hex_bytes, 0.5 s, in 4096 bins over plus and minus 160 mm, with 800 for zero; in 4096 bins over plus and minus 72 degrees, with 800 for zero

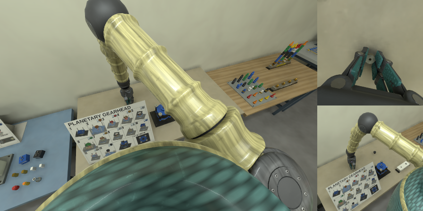R -237 770 609, 0 100 0, -98 0 19, 21. Base. Head -21 53. Camera 793, 0 80 60, 100 0 0

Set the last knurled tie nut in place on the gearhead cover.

8416FD6397FF7FE795FFF800800800800800
